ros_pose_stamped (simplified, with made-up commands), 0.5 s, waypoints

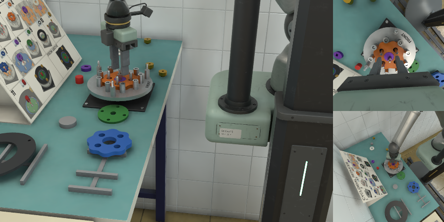R 129 470 83, 1 0 -100, -70 -71 0, 39. Camera -1028 182 614, 86 12 -49, 14 -99 1
pose: {position: {x: 0.1288, y: 0.4695, z: 0.0831}, orientation: {x: 0.925, y: -0.380, z: 0.003, w: 0.000}}
gripper: {position: 0.0386}

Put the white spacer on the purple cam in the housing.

pose: {position: {x: 0.2143, y: 0.4919, z: 0.1010}, orientation: {x: 0.982, y: -0.188, z: 0.002, w: 0.002}}
gripper: {position: 0.0528}
